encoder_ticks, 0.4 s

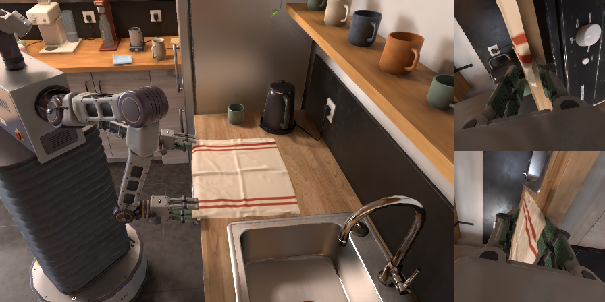R joints 153 63 106 130 139 101 -91, 182 -674 30, 72 -67 -16, -12 11 -99, 48. L joints 39 -6 -83 80 -30 -39 -18, 500 -365 1, 69 -69 -22, -16 16 -98, 34. Torso joints 385. Camera -359 -1255 898, 62 49 -61, 63 -78 1
3785,2764,3256,3532,3624,3202,1015,48,2492,1982,1107,2958,1703,1604,1844,34,385

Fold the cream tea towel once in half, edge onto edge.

3790,2755,3260,3527,3631,3188,1020,48,2492,1982,1106,2958,1704,1604,1844,34,385
